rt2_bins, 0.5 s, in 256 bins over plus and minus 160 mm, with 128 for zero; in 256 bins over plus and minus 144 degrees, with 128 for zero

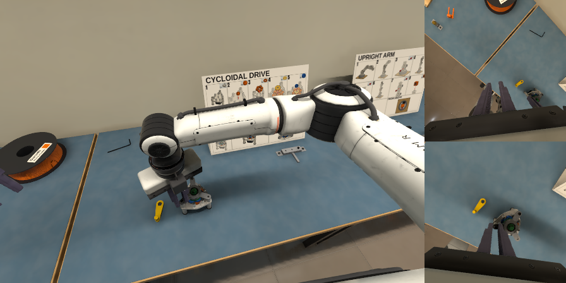R 372 44 96, 0 -1 -100, 41 -91 1, 15. L 330 311 305, 0 0 -100, 82 -58 0, 21. Base. Head -9 48. Camera 148 -12 576, 66 -10 -74, -15 -99 0

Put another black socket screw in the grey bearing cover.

0 129 127 128 128 128 128 244 128 128 128 128 128 128 213 128 128 128 128 128
